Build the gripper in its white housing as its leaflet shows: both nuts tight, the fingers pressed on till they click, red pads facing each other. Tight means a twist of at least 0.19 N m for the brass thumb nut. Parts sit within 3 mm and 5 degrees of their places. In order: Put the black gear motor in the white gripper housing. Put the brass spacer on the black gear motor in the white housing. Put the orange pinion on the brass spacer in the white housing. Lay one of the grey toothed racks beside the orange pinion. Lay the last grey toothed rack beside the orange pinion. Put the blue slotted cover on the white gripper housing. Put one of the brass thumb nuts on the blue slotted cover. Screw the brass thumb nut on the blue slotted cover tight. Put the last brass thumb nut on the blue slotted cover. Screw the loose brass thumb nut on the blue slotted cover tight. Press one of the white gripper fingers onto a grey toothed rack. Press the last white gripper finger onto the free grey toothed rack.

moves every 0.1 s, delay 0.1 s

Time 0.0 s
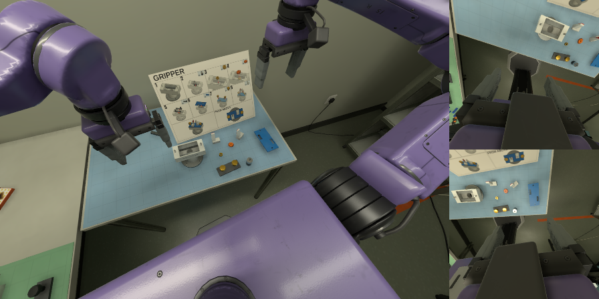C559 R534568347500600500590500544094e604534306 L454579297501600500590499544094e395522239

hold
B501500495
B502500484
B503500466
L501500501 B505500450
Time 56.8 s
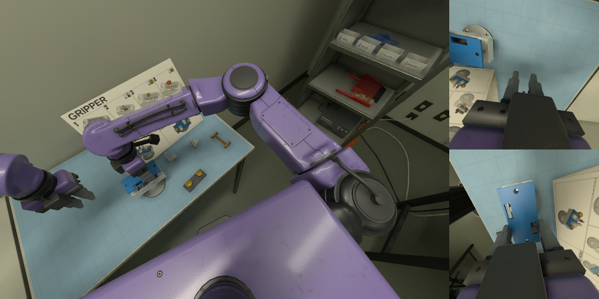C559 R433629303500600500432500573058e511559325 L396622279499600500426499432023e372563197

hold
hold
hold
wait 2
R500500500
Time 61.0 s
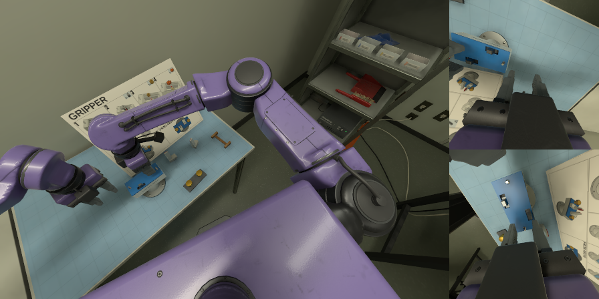C559 R437626310500600500447500585034e518555329 L414624285499600499442499419039e372557216

R542501554500530499500e544492518 L570511523500479499500
R543501554500531499500e545493516 L570512523501479499500
R544501554500531499500 L571513521501479499500
R544502553500531499500 L571512521501478499500
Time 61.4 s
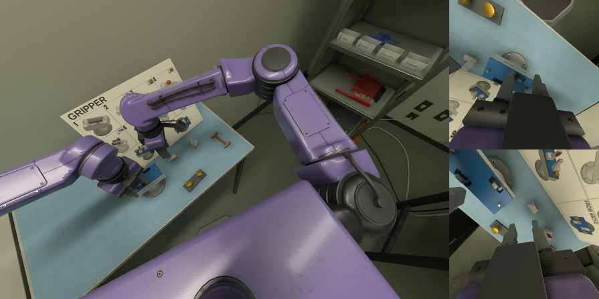C559 R450626327500600500479500598034e533553335 L437628292499600499463498407039e377555239

R541504551500530500500 L570513521501479499500
R534513542500527500500e528502506 L564519519500479499500
R525522531500523500500e519508505 L554526516500482499500
R514528518500516499500e508513504 L536532510500486499500
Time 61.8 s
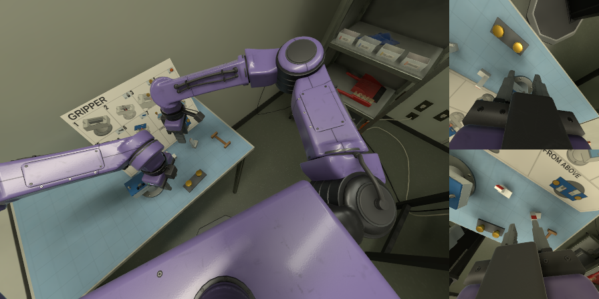C559 R462628342500600500512501599034e543552337 L458633299499600499485499401039e388560260

R506527508500510499500e501513503 L520531505501491499500
R501519502 L507523502
hold
hold
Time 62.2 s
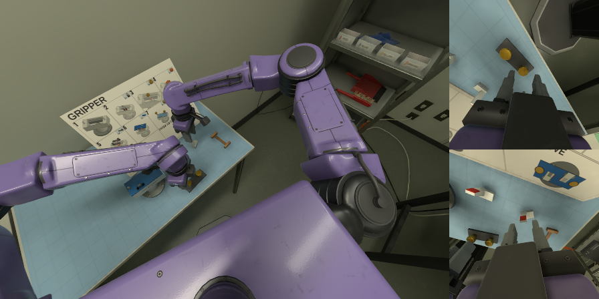C559 R465636345500600499524501597034e543556338 L465642301500600499496499400039e392565265

hold
hold
hold
hold
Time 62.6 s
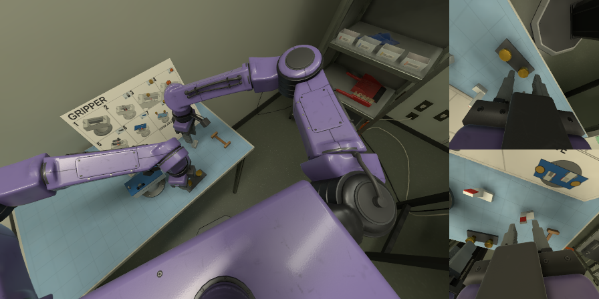C559 R465637345500600499524500597034e543556338 L465643301500600499496499400039e392565265

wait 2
L500507501
L501514502
L501519501
L501518501
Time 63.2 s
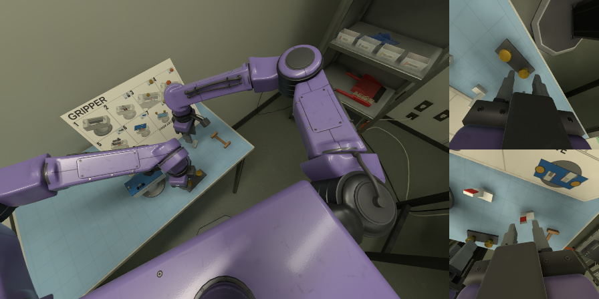C559 R465637345500600499524500597034e543556338 L465645301500600499496499400039e393567265

L500512500
hold
hold
hold
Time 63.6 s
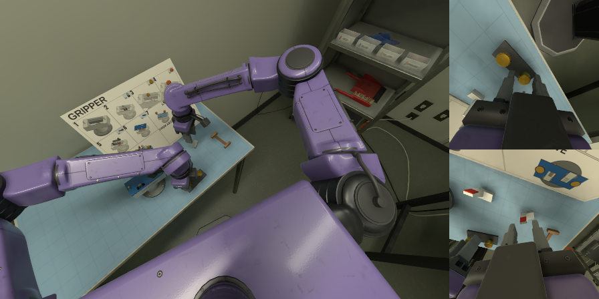C559 R465637345500600499524500597034e543556338 L465649301500600499496499400039e393569266

L500500499500500500460
hold
hold
L500500500
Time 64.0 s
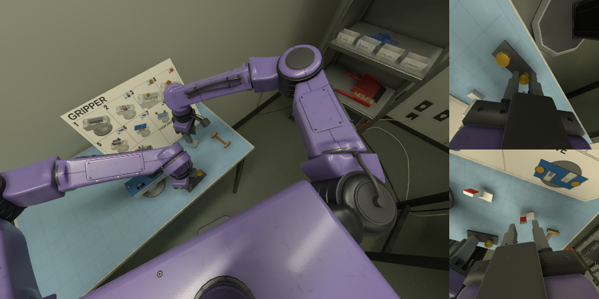C559 R465637345500600499524500597034e543556338 L465649301500600499496499400023e393569266

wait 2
L500489500500498500500
L500477500500495500500
L500458501500489500500
L497445501500482500500
L489438505500473500500
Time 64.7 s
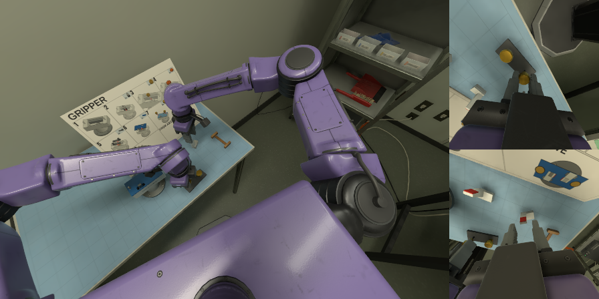C559 R465637345500600499524501597034e543556338 L465641301500600499503499400023e392564264

L478437509500464500500
L466443512499456500500
L456449514499451500500
L449454515499448500500
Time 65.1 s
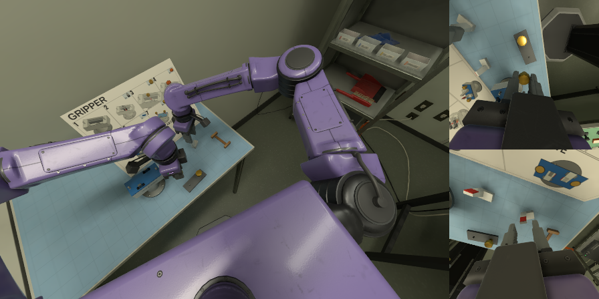C559 R465637345500600499524501597034e543556338 L457621304500600500542500409023e387556257

L447459516500448500500
L453474514500451500500
L462493512500456501500e489508485
L476516507499466501500e491542497
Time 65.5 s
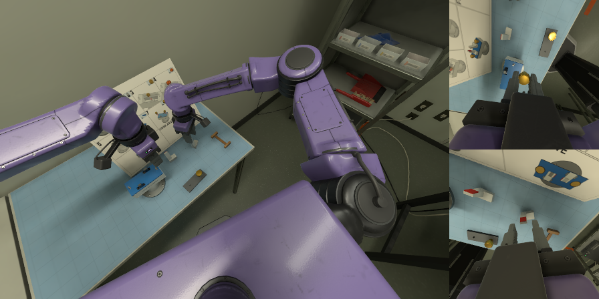C559 R465637345500600499524500597034e543556338 L441609309501600500584499446023e381554248

Re500500500 L487531504499474501500e494569502
L494539501500481500500e498583501
L497539500500485500500e503572499
L499533499501490500500e505552497
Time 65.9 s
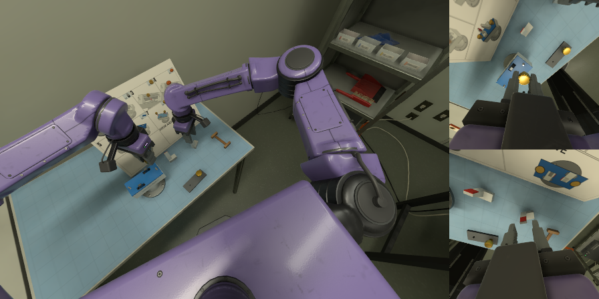C559 R465637345500600499524501597034e543556338 L436619310501600499596499474023e380577248

L501521499e504530498
L501510500
hold
hold
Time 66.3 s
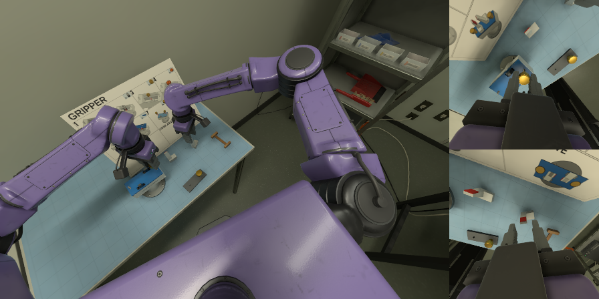C559 R465637345500600499524500597034e543556338 L436625310501600500598499480023e381584248

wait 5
L500500499
Le501503500
L500502499
L500504500e503510500
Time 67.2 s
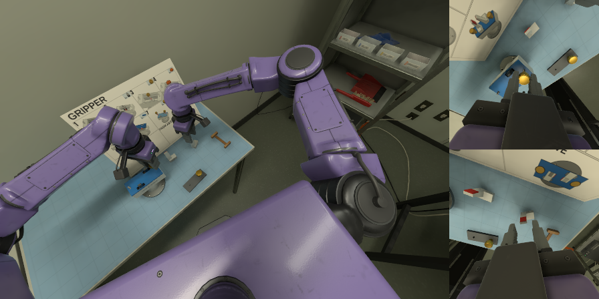C559 R465637345500600499524500597034e543556338 L436625309501600500598499480023e381585248

L500506500
L500507500
hold
L500503500
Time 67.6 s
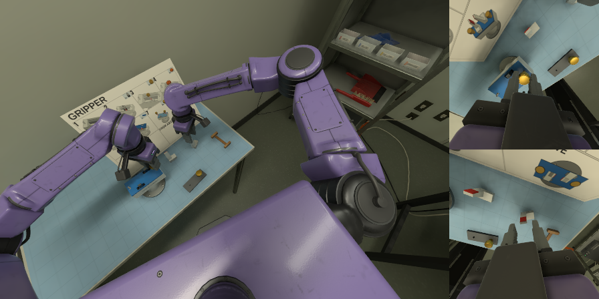C559 R465637345500600499524500597034e543556338 L436627310501600500598499480023e382587247

hold
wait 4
L500501499
L500503499e502506500
Le503509500
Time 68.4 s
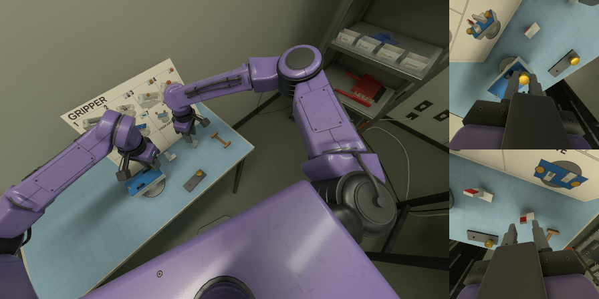C559 R465637345500600499524501597034e543556338 L436628309501600500598499480023e382588247

L500503500499503500500
L500502500499522500500
L500501499499545500500
L500501499500563500500
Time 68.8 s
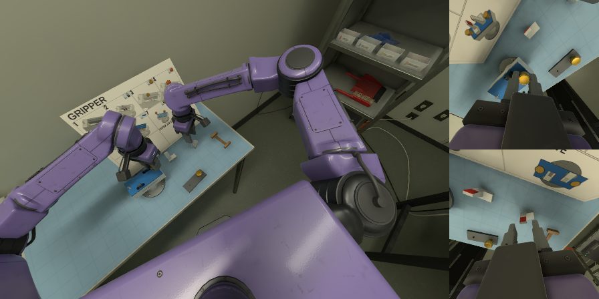C559 R465637345500600499524500597034e543556338 L436629310501600500595499469023e382588248

L500501499500570500500
L500501499500572500500
L500500499500573500500
L500500499500573501500
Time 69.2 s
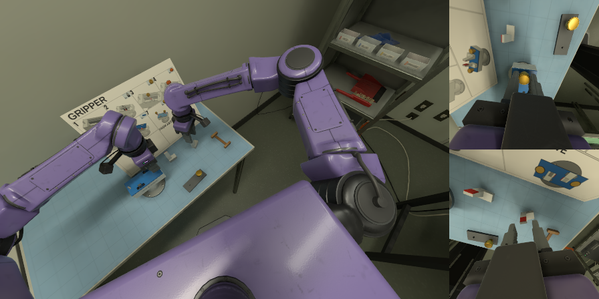C559 R465637345500600499524500597034e543556338 L436629310501600500547500412023e380582247

L500500499500573501500
L500501499500573501500
L500501499500573501500
L500501500500572500500
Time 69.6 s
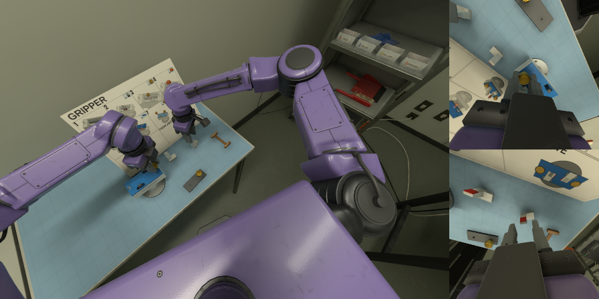C559 R465637345500600499524500597034e543556338 L437629310500600500467500406023e380576248

L500500500500572500500
L500500500500572500500
L500501500500573500500e500487501
L500500500500573500500
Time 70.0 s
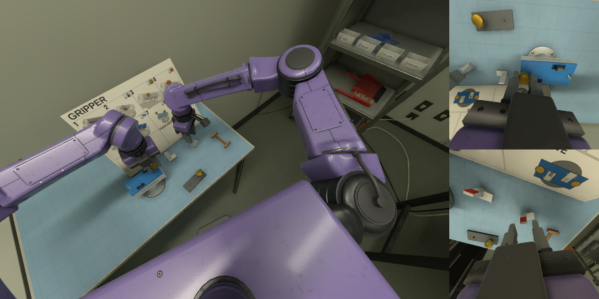C559 R465637345500600499524500597034e543556338 L438629310500600500409500459023e380570248

L500500499500573500500
L500500499500572500500
L500500499500572500500
L500500499500572500500
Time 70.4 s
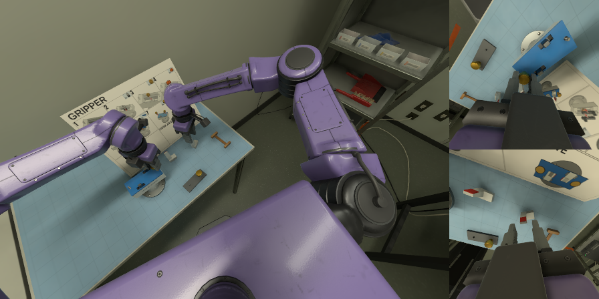C559 R465637345500600499524501597034e543556338 L438629309500600500408499539023e380565248

L500500499500573500500e500490499
L500500499500573500500
L500500499500572500500
L500500499500572500500
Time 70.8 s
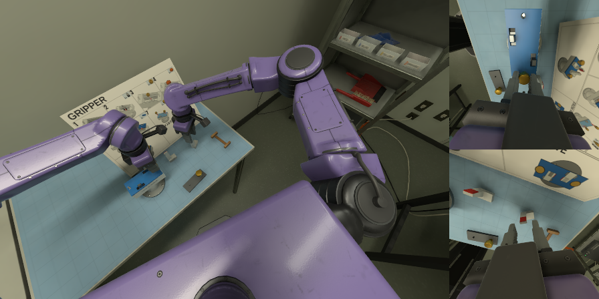C559 R465636345500600499524501597034e543556338 L437628308500600501466499594023e380561248

L500500499500572500500
L500500499500573500500
L500500499500573500500
L500500499500573500500e501492500
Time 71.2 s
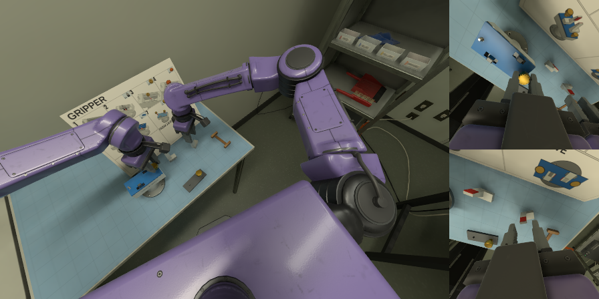C559 R465636345500600499524501597034e543556338 L436628308501600500545499589023e381557249

L500500499500572500500
L500500499500572500500
L500500499500568500500
L500500499500550500500
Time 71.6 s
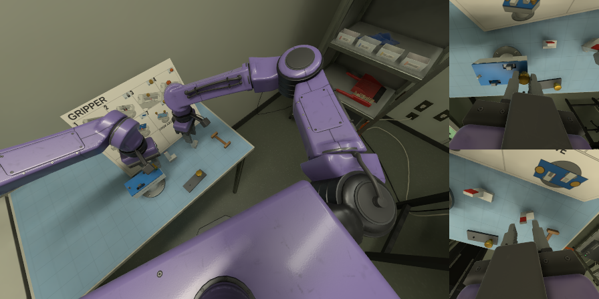C559 R465637345500600499524501597034e543556338 L436629309501600500596499529023e382555249

L500500499500528500500
hold
hold
hold
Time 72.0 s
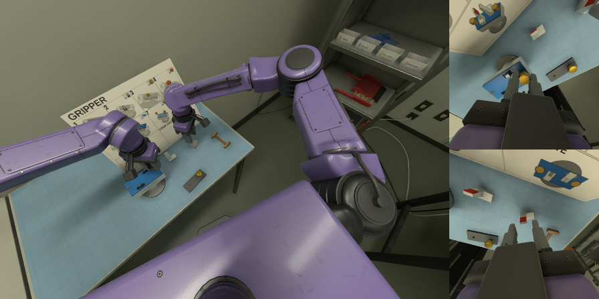C559 R465637345500600499524501597034e543556338 L436629309501600500600499495023e382553249

hold
L500500499500500500515
L500500499500500500510
hold
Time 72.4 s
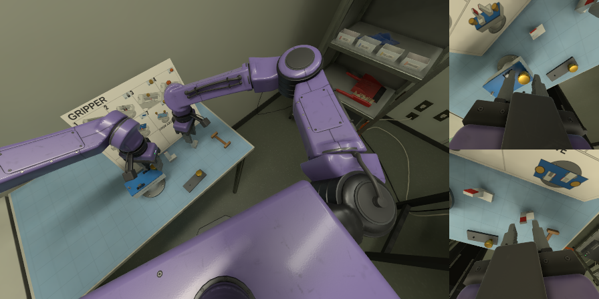C559 R465637345500600499524500597034e543556338 L436629309500600500600500495033e382553249

hold
L500500501500495500500
L500500501500488500500
L500500500500473500500
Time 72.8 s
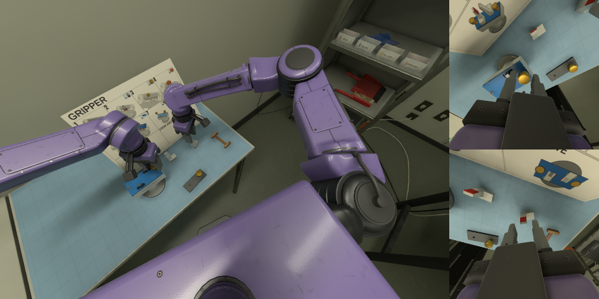C559 R465637345500600499524500597034e543556338 L436629309500600500600500499033e382554249

L500499499500455500500
L500499499500440500500e496512498
L500500500500432500500
L500500500500429500500
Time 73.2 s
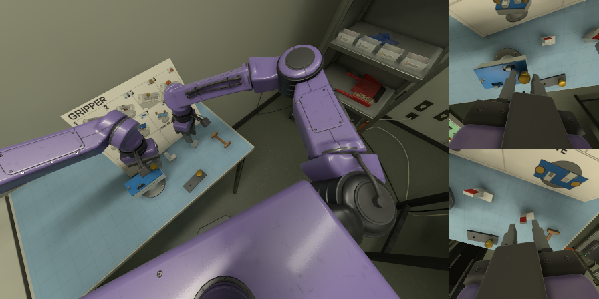C559 R465637345500600499524500597034e543556338 L436629309501600500585500553033e381556249

L500500501501428500500
L500500501501428500500
L500501500500428500500
L500500500500428500500
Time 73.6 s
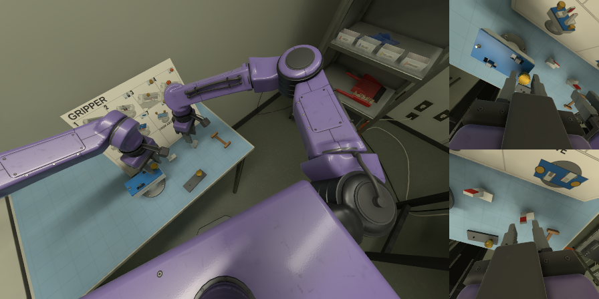C559 R465637345500600499524500597034e543556338 L437629308500600501519499598033e381559249

L500500499500428500500
L500499500500428500500e497514498
L500500499500428500500
L500500500500428500500
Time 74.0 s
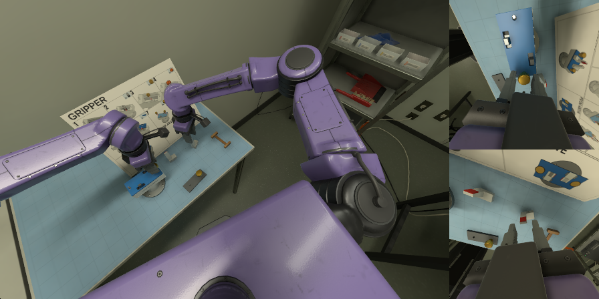C559 R465637345500600499524500597034e543556338 L437629308500600500442500581033e380563248

L500501500500429500500
L500500500500429500500
L500500500500429500500
L500500500500428500500e499515500
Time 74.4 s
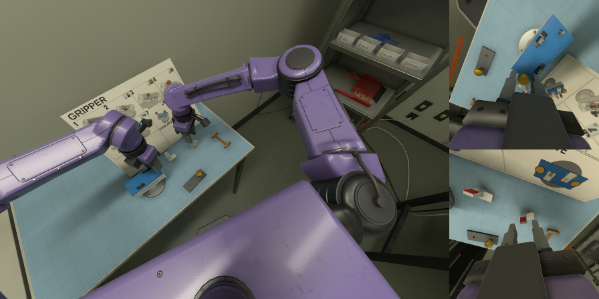C559 R465637345500600499524500597034e543556338 L438629309500600500401500515033e379567248

L500500500500428501500
L500500500500428501500
L500500500500428500500
L501500500500428500500e501517500
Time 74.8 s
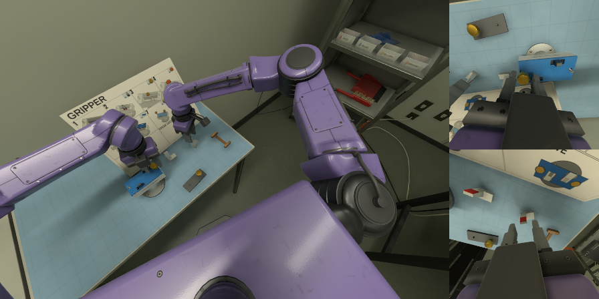C559 R465636345500600499524500597034e544555338 L437628310499600500421499438033e379571248

L501500499500428500500
L501500499500429500500
L500500500500429500500
L500500500500441500500
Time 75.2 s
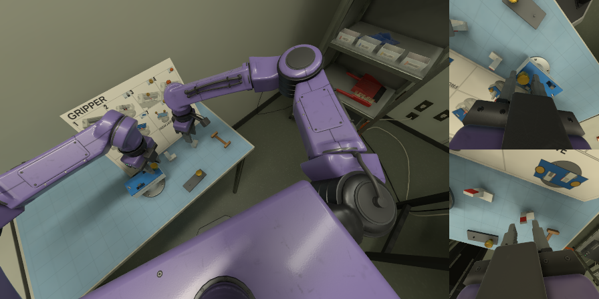C559 R465636345500600499524500597034e544556338 L437628310500600500491500400033e380577248

L500500500500462500500
hold
L501500500500495500500
hold
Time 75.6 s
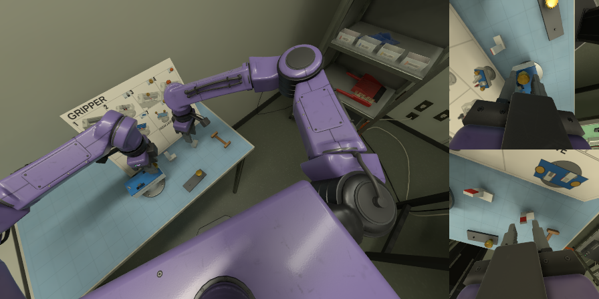C559 R465636345500600499524500597034e543556338 L437628310500600500524500403033e380579248

L500500500
L500500500500500500467
hold
hold
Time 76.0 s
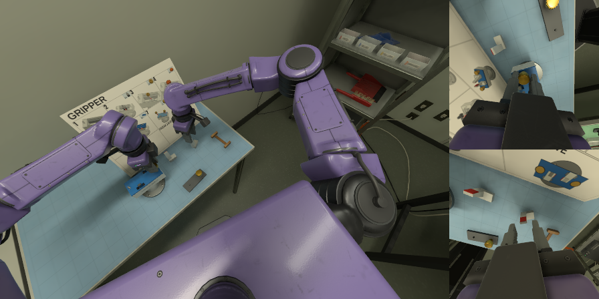C559 R465636345500600499524501597034e543556338 L437628310500600500524500403023e380579248

hold
L500500499500504500500
L500500499500523500500
L500500499500545500500e500491501
L500500499500563500500
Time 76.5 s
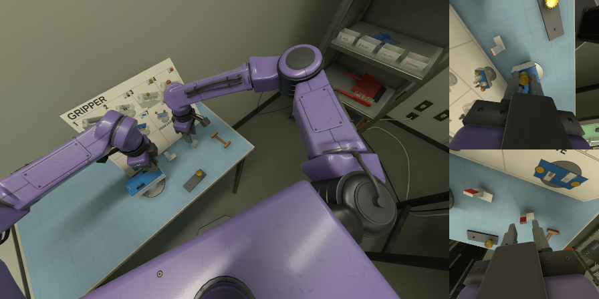C559 R465636345500600499524501597034e543556338 L437629310500600500513500401023e380578248

L500500500500571500500
L500500500500573500500
L500500500500573501500
L500500500500573501500e500485502
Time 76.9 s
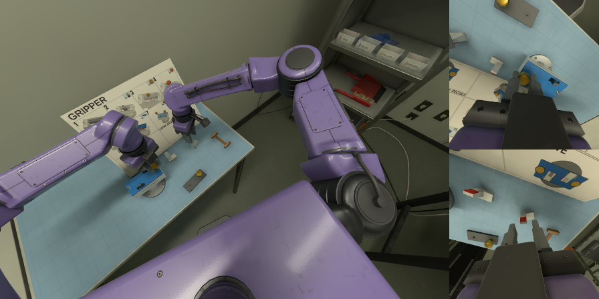C559 R465637345500600499524500597034e543556338 L437629310500600500439500421023e380573248

L500500500500573500500
L500500500500573500500
L500500500500573500500
L500500500500573500500
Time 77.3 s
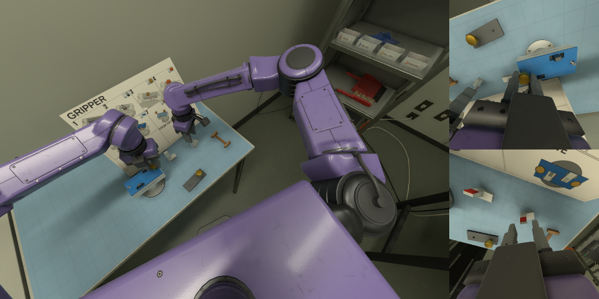C559 R465636345500600499524500597034e544555338 L438628310500600500400500491023e380567248

L500500500500573500500e501488501
L500500500500573500500
L500499500500573500500
L500499500500573500500
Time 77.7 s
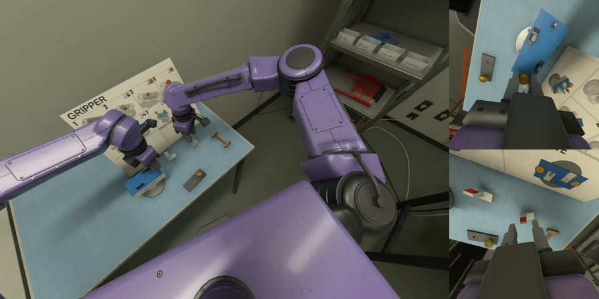C559 R465636345500600499524500597034e543556338 L438629309500600500426499567023e380564249

L500499500500573500500
L500499500500574500500e501490500
L500499500500574500500
L500499500500573500500
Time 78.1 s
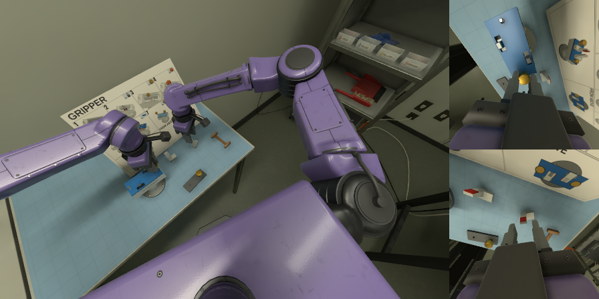C559 R465637345500600499524500597034e543556338 L437629308500600500499500600023e381560249

L500499500500573500500
L500499500500573500500
L500499500500573500500
L500499499500573500500
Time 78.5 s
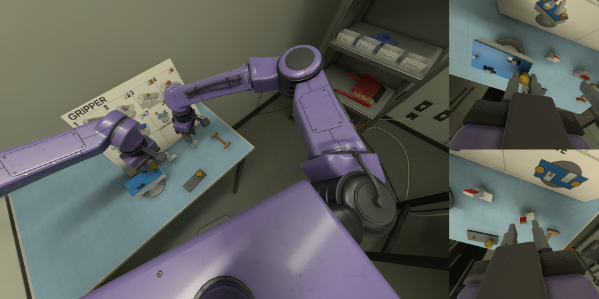C559 R465637345500600499524500597034e543556338 L436629309501600500573499569023e381556249

L501499499500569500500e502493500
L501499499500550500500
L501499499500528500500
hold
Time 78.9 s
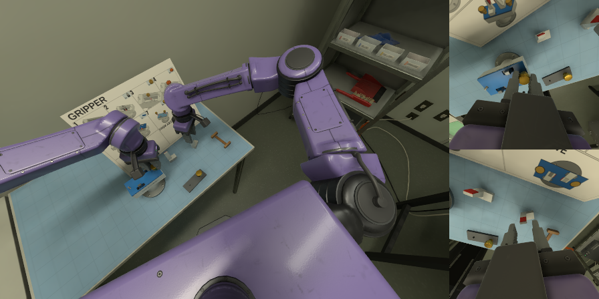C559 R465637345501600499524501597034e544556338 L436629309500600500600500505023e382554249

hold
hold
hold
L501499499500500500514
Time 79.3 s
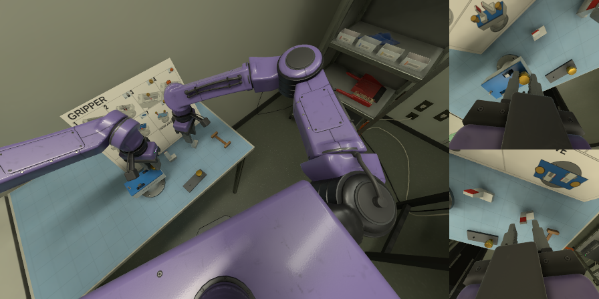C559 R465636345500600499524501597034e544556338 L436629309500600500600500500023e382554249

L501499499500500500510
hold
hold
L499500500500495500500
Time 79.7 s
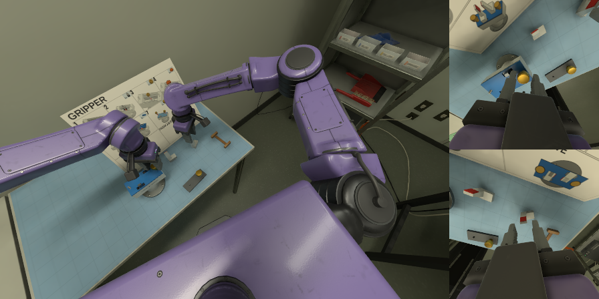C559 R465636345500600499524500597034e543556338 L436629309500600500600500500033e382554249

L499501500500488500500
L500501500500473500500
L500500500500455500500
L500500500500440500500
